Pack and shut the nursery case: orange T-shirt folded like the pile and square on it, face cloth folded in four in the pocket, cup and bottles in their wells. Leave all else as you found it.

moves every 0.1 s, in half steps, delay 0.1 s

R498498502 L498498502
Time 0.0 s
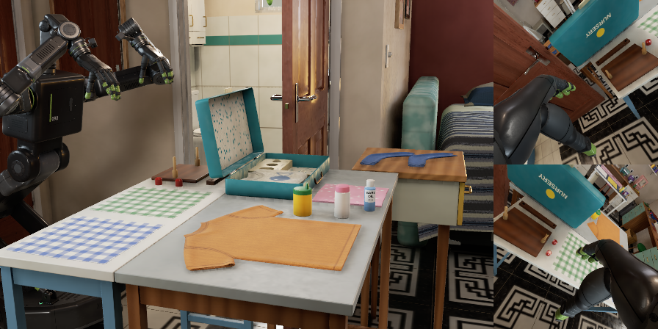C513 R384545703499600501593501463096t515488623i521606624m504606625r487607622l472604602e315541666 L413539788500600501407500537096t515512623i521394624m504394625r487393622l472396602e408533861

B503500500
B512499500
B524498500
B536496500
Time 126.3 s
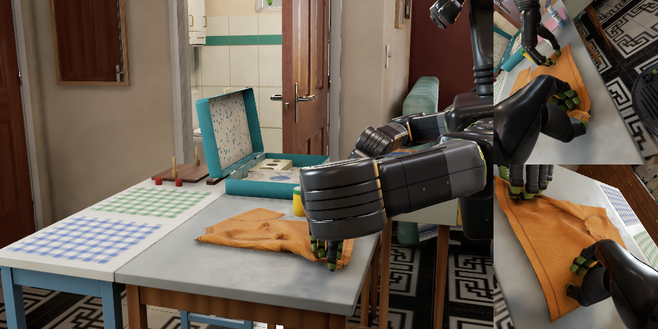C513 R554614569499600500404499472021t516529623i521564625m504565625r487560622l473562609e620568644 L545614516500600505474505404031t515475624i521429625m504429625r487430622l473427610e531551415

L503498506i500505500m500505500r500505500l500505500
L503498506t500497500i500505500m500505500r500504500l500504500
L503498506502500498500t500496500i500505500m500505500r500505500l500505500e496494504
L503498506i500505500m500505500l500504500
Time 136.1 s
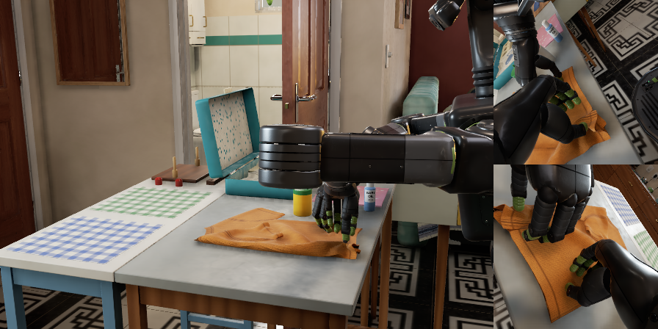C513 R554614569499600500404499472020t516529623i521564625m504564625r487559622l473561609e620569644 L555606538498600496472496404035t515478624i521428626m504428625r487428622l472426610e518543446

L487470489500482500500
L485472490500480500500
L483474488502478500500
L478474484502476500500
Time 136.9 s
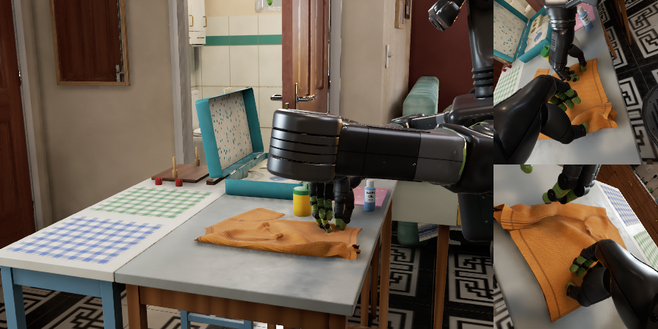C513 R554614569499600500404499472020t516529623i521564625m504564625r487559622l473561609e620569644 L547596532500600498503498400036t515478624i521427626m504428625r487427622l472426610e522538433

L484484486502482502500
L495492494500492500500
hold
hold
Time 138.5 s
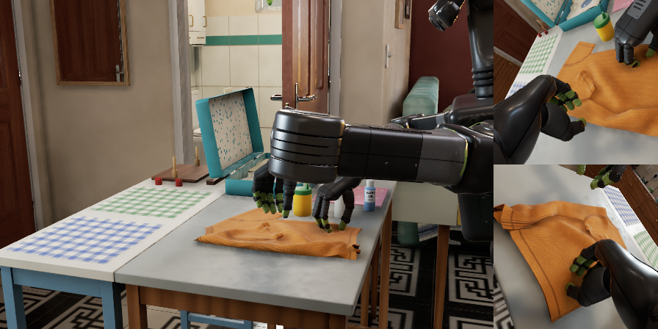C513 R554614569499600500404499472020t515529623i521564625m504564625r487559622l473561609e620569644 L516593538500600500536500407023t515471624i521433625m504432625r487432622l472430610e521539437

L435506530500480502500t500497500i500502500m500502500r500502500l501501500
L439514529500482502500t500503501i500501500m500502500
L445520528500484500500t500499500m500501500
L464514520500490502500t500502500m500501500
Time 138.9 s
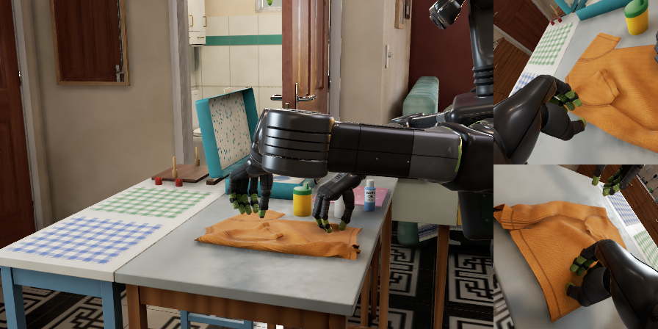C513 R554614569499600500404499472020t515529623i521564625m504564625r487559622l473561609e620568644 L503596544500600499548499412022t515471624i521434625m504433625r487434622l473431610e519539444

hold
hold
hold
hold
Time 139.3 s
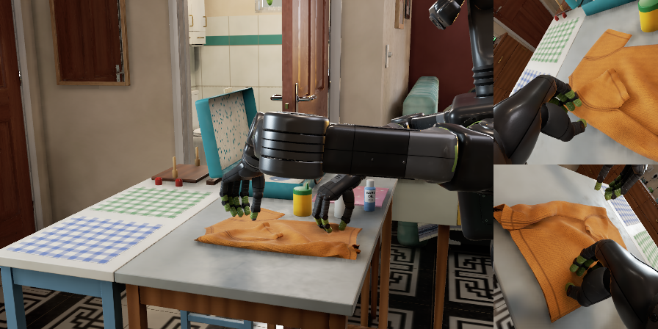C513 R554614569499600500404499472020t515529623i521564625m504564625r487559622l473561609e620568644 L502597545499600499549500413023t515472624i521434625m504434625r487434622l473431610e519540446

L481508510500492500500i500501500m500501500l500501500
L464518522502484498500t500497500r500501500
L459528529500482498500t500499500
L465528528500486500500t500497500m500501500e492510539
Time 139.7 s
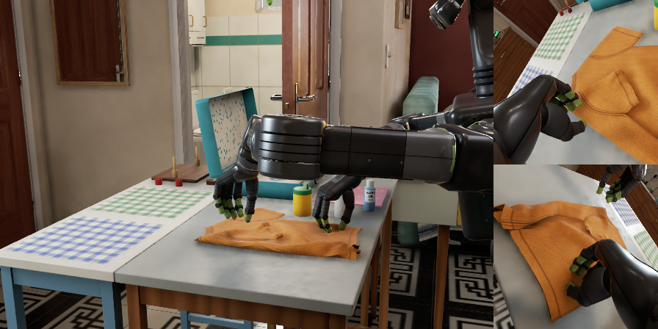C513 R554614569499600500404499472020t515529623i521564625m504564625r487559622l473561609e620568644 L496600548500600500556500417020t515470624i521435625m504435625r487434622l473432610e517542450

R502506500 L469526526500488502500t500501500e494508537
L472524523500490502500
R502504500 L483512514
L494506505500498500500
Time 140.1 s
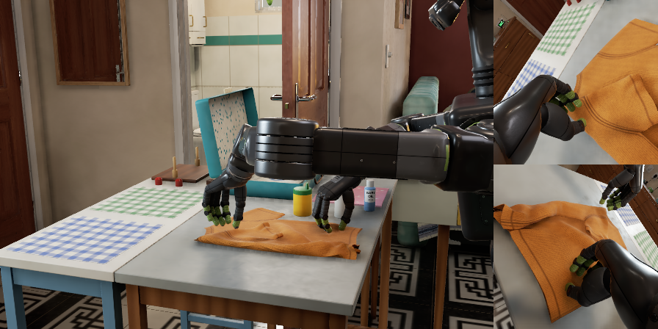C513 R554614569499600500404499472020t515529623i521564625m504564625r487559622l473561609e620569644 L491605553500600499562500421021t515471624i521435625m504435625r487435622l473432610e517543456

hold
hold
hold
L502502500
L504508500
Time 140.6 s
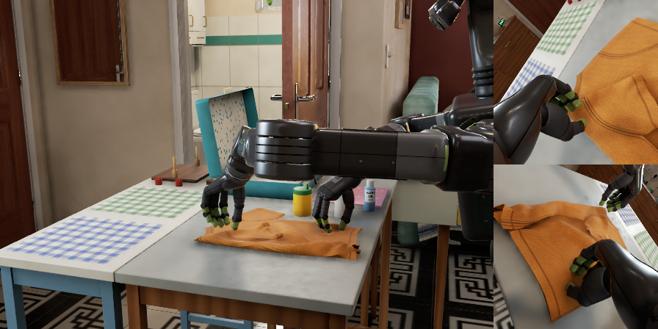C513 R554614569499600500404499472020t515529623i521564625m504564625r487559622l473561609e620569644 L490605553500600499562500421021t515471624i521435625m504435625r487435622l473432610e516544457

L504516502
L506520501
L506522501
L506522503502500500500
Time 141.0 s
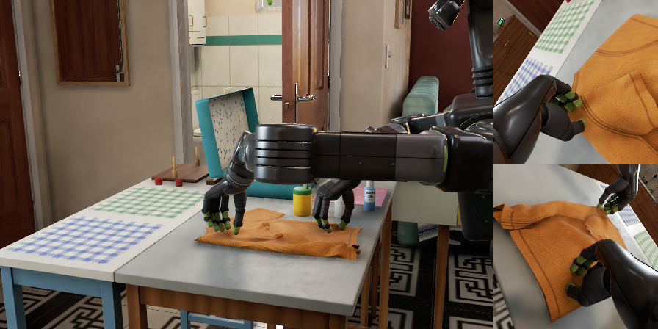C513 R554614569499600500404499472020t515529623i521564625m504564625r487559622l473561609e620569644 L491610554500600499562500421021t515471624i521435625m504435625r487435622l473432610e516546457

L506518503
L506514501
L504508500500500502500
L502502498
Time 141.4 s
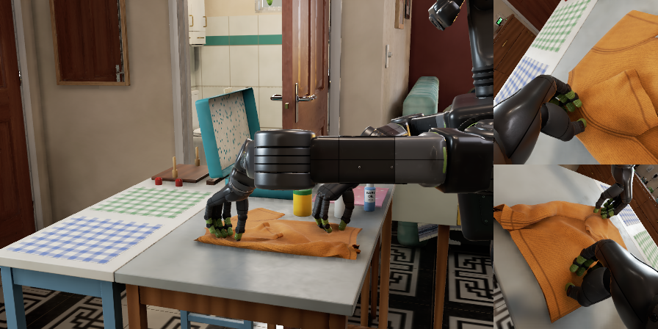C513 R554614569499600500404499472020t515529623i521564625m504564625r487559622l473561609e620569644 L492613554500600500562500421021t515471624i521435625m504435625r487435622l473432610e516548458

hold
hold
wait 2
L500500498
hold
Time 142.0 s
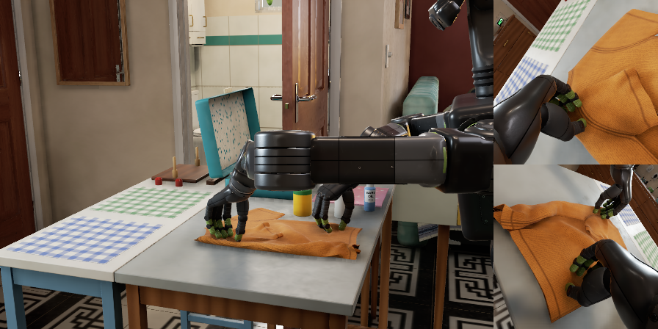C513 R554614569499600500404499472020t515529623i521564625m504564625r487559622l473561609e620569644 L492613554499600500562501421021t515471624i521435625m504435625r487435622l473432610e516548458

L500502496
hold
L500502498
L500502500500502498500
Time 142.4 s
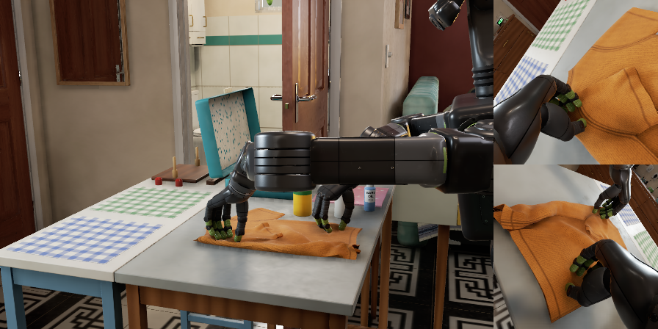C513 R554614569499600500404499472020t515529623i521564625m504564625r487559622l473561609e620569644 L492613554499600500562501421021t515471624i521435625m504435625r487435622l473432610e516549457

L498502500
L496500500
L496502502m500499500
L494500505500502502500t500500501i500500501
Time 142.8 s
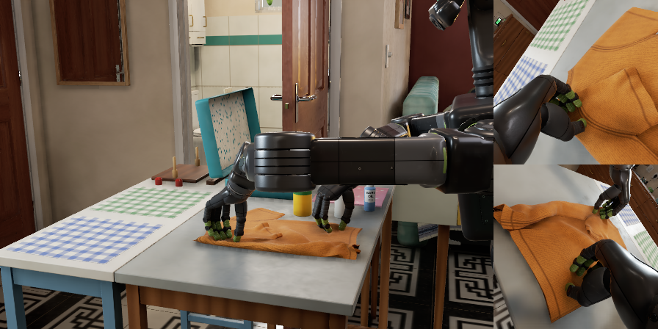C513 R554614569499600500404499472020t515529623i521564625m504564625r487559622l473561609e620569644 L491614554500600500561500421021t515471624i521436625m504436625r487435622l473432610e516549458

L493500505
L491500505500502500500i500499501
L491502505500502500500m500499501
L489502507500504500500
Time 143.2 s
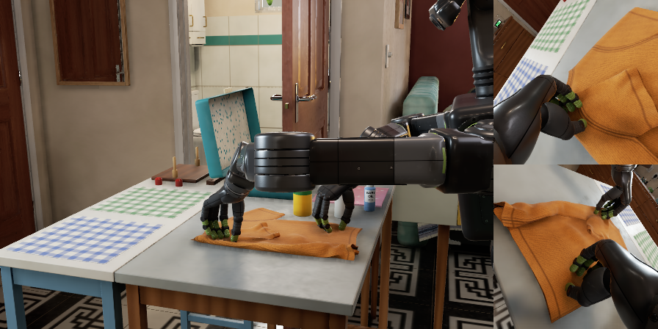C513 R554614569499600500404499472020t515529623i521564625m504564625r487559622l473561609e620569644 L489614556500600500560500420021t515472625i521436626m504435625r487435622l473432610e516549459

L487502508i500498500
L487502510500504500500t500499499
L487500510500504500500
L489500507m501498501
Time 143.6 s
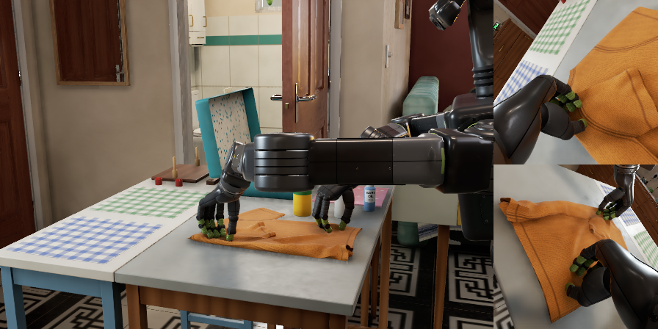C513 R554614569499600500404499472020t515529623i521564625m504564625r487559622l473561609e620569644 L487614558500600500558500418021t515471624i521436625m504435625r487435622l473432610e516550462

Li500498500
L498500500
hold
Lm499498500
hold
L497502494
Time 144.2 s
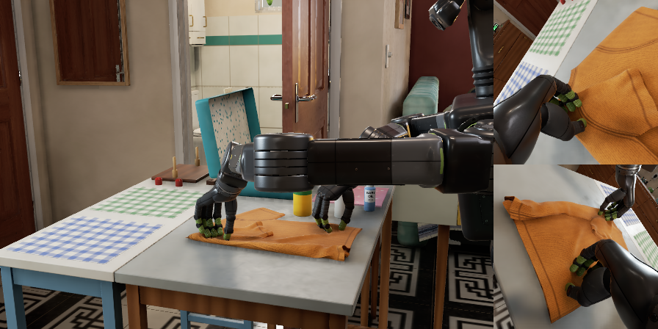C513 R554614569499600500404499472020t515529623i521564625m504564625r487559622l473561609e620569644 L486614558500600500557500418021t515471624i521435625m504435625r487435622l473432610e516550462

L495500491
L491500489498500500500m500499501
L490498487r500501500l500502500
L493496489t500496499i500502500m500501500r500505500l500505500
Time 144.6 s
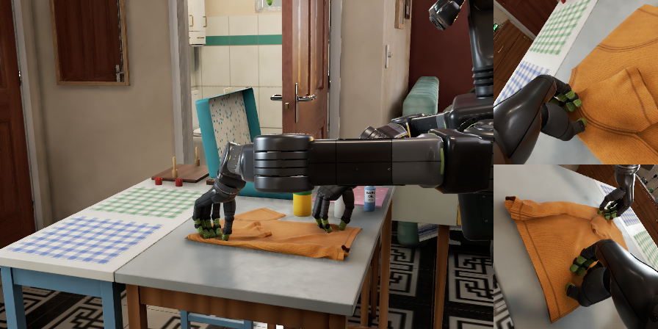C513 R554614569499600500404499472021t515529623i521564625m504565625r487559622l473561609e620569644 L484614557499600500557500418021t515471624i521434625m504434625r487435622l473432610e516550462

L495492491500500500500t501491498i500505499m500502499
L500486496500504500500t500493499i500504499
L502476498500510500500t500497499l500502500
L504464500500520500500t500502500i500499500r500499500l500499500
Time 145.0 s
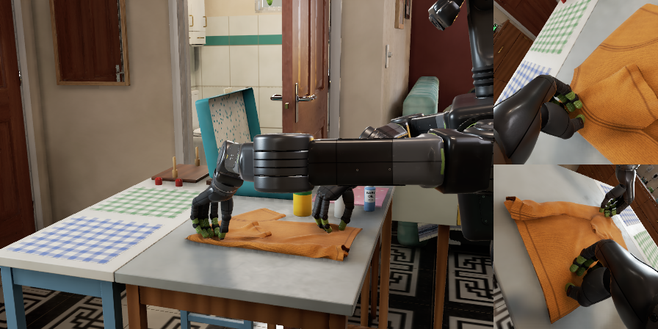C513 R554614569499600500404499472021t515529623i521564625m504564625r487559622l473561609e620569644 L484612556500600499555500416011t516464623i521438624m504436625r487440622l473437610e516549460

L504456500500528500500t500507502i500496501m500498501r500495500l500496500
L506458501500532500500t499509502i500494501m500496501r500493500l500493500
L506466501500532500500t499508502r500494500e500494500
L506472503500530500500m500497500r500496500l500496499e500498504
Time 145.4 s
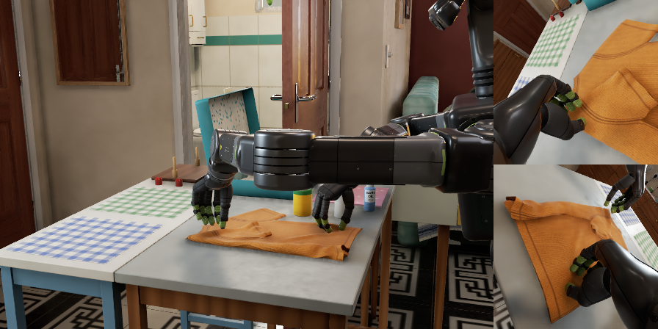C513 R554614569499600500404499472021t515529623i521564625m504564625r487559622l473561609e620569644 L485604556499600499536500407024t515472624i521433625m504433626r487433622l473431610e516548459

L509474505500530500500t500503500m500499500e501500508
L513476511502530500500i500499500m500499500r500498500l500498500
L516480512500530500500i500499500
L520482516500530500500t500501500m500499500
